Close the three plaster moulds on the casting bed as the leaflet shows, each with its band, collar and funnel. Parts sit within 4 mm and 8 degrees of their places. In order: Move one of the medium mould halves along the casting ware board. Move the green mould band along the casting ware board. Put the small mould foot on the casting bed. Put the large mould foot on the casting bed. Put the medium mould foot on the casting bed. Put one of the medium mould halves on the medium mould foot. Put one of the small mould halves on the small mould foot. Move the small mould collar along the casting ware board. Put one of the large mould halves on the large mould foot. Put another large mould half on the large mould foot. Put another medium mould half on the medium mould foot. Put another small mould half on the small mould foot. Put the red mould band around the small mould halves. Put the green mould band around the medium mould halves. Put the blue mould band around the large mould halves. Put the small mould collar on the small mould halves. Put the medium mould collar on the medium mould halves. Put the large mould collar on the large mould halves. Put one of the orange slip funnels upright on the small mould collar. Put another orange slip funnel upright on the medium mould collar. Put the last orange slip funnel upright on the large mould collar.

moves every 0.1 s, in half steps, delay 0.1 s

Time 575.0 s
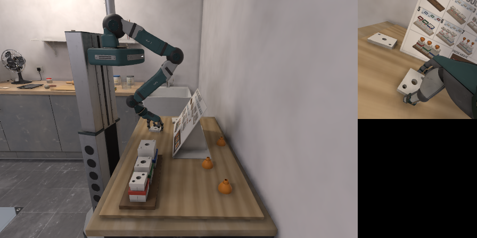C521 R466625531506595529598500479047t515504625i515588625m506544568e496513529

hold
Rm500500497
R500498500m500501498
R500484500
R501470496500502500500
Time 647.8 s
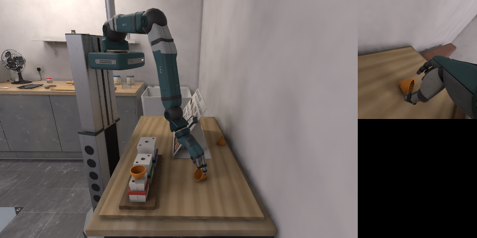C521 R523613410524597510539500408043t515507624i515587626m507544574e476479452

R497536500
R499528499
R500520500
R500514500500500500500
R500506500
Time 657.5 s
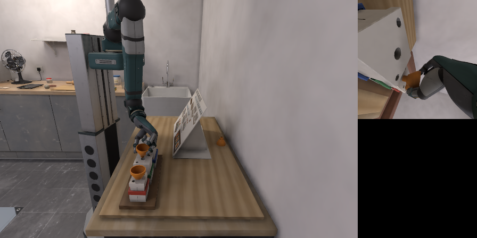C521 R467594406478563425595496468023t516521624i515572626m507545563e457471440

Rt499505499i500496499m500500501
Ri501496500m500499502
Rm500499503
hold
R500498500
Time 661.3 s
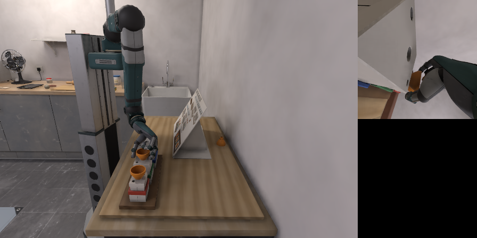C521 R467597404480560422593485465039t515510624i515585625m507544573e456479438

hold
R500498500
R500496500
R500496500
R500496500
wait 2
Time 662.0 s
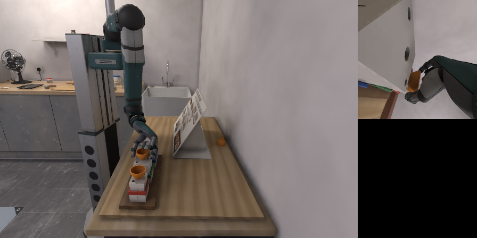C521 R467596404480560422593485465039t515509624i515584626m507544574e456479439

hold
R500484500
R500468500
R501454501
R504446504501498501500
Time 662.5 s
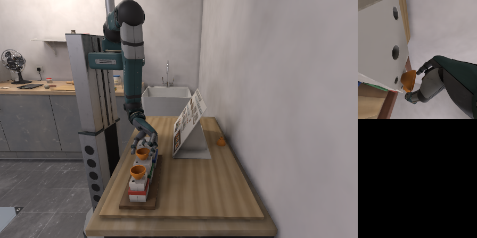C521 R467592404480560422593485465039t515509624i515584626m507544574e456475439

R514450512504494504500
R526460525505490509500
R543462539510482513500
R557460551511478517500
R564456558512474519500
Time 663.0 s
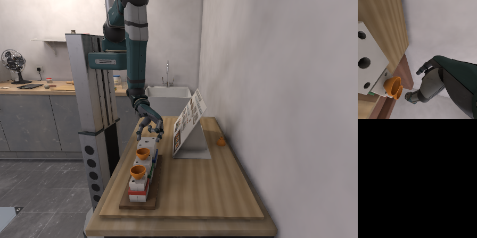C521 R475580410484563424596494474039t515509624i515584626m507544574e460460444

R567454561514472520500
R568454559512470521500
R568456559512470521500
R570456561512470521500
R570454561512470521500
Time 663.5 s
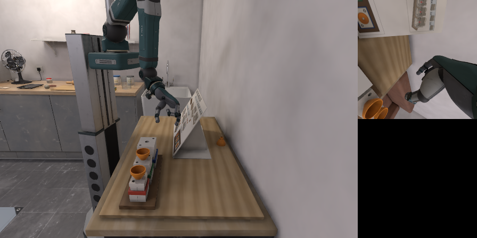C521 R492569426490568428599514500039t515509624i515584626m507544574e467439460

R570454561511470523500
R570456561510470521500
R570456561510468521500
R571456562508468523500
R571458562508470523500
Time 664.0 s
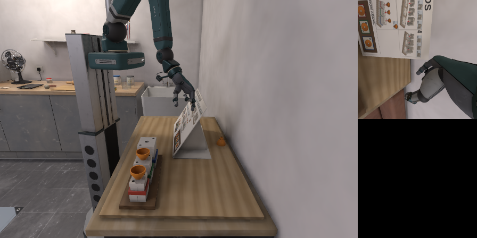C521 R509557441496573432590532529039t515509624i515584626m507544574e468423478

R570462561508470523500
R570474561507470521500
R570490561507472521500
R564506558505474520500
R561518555504474518500
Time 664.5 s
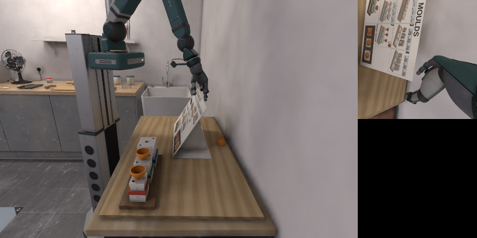C521 R527551456499576435571546553039t515509624i515584626m507544574e470419490

R563534556505474520500
R567548561504472521500
R571558565504472521500
R571560565502472523500
R568556562502472523500
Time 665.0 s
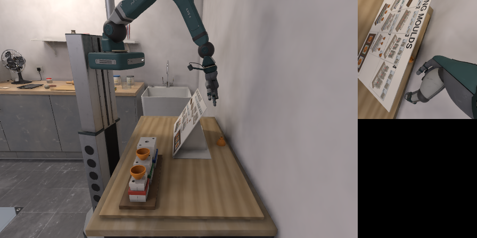C521 R544562471499578438545556570039t515509624i515584626m507544574e483430496

R564552561502474520500
R557546553503478517500
R547540543503482514500
R532536530501488510500
R521532519500492506500
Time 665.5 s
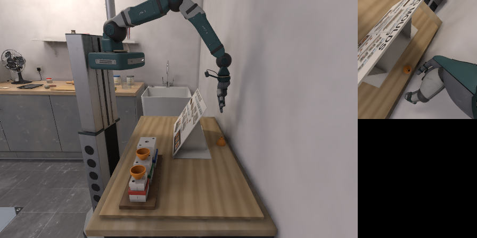C521 R559574484498579439520560578039t515509624i515584626m507544574e497449502

R510518510
R503506503
hold
R500500500500500500500
R500500500
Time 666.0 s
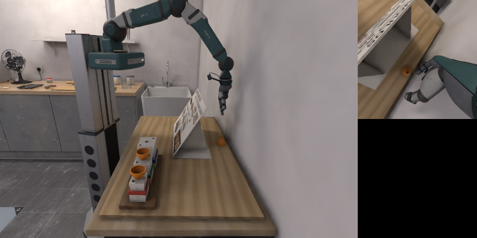C521 R561578486498580439517560578039t515509624i515584626m507544574e499455503

hold
Re497502500
R500506500
R500520500e500522500
R501536499e500536500
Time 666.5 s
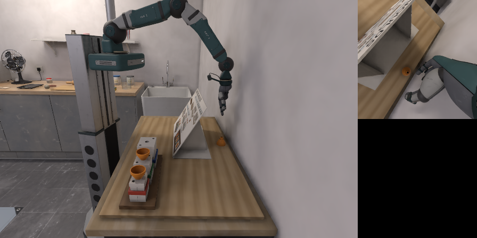C521 R561579486498580439517560578039t515509624i515584626m507544574e499456504

R499552499e501550499
R500554500e503552500
R500548500e501548499
R500544500e500544500
R500544500e500544500
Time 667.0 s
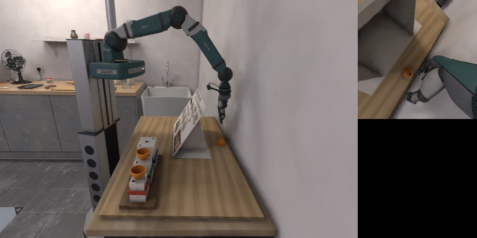C521 R561592486498580439517560578039t515509624i515584626m507544574e500468503

R500544500e500544500
R500542500e500542500
R500540500e500540500
R500536500e500538500
R500526500e497530500
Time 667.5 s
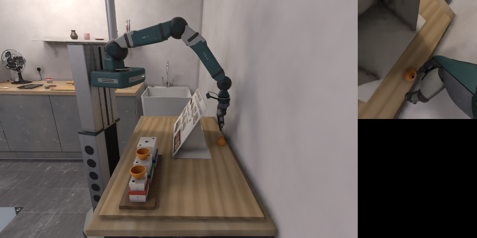C521 R561603486498580439517560578039t515509624i515584626m507544574e500479503

R499512499
hold
hold
hold
hold
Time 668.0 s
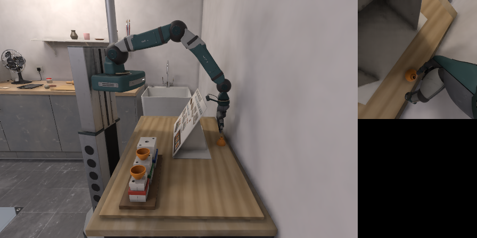C521 R561605486498580439517560578039t515509624i515584626m507544574e499483503

hold
Rt500498501i501503500m499500504
Rt500491501i502510501m499503521
Rt500484500i504514500m498525542
Rt501482498i505517498m498548544
Rt501487498m499558529
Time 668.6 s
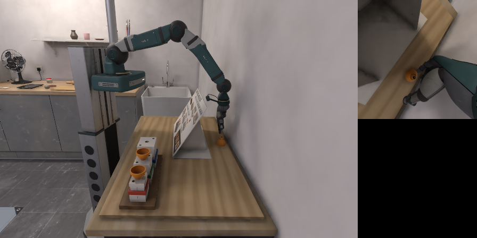C521 R561605486498580439517560578062t515498625i518596626m504554607e499483503

Ri502507499m500535512
Rm500519501
Rm500508499
hold
hold
